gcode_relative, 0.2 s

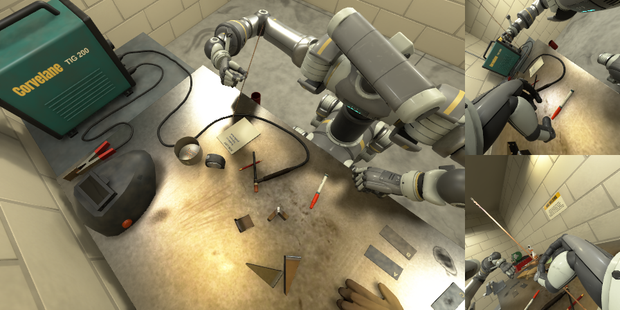R 498 -288 256, -23 96 -15, 90 27 34, 0, tips 15 32 90, 16 43 91, 5 38 53, -8 35 47, -18 35 43. L 509 160 157, 17 0 -99, -5 100 0, 18, tips 14 -18 90, 14 -61 92, 5 -37 62, -8 -33 55, -18 -33 50. Camera 838 55 745, -24 -35 -90, -70 70 -9

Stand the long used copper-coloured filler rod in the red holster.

T1 G91 G1 X-34.8 Y-31.9 Z6.3 A6.5 B3.5 C-1.9 S0.0
T2 G91 G1 X0.0 Y0.0 Z0.0 A0.0 B0.0 C0.0 S18.3
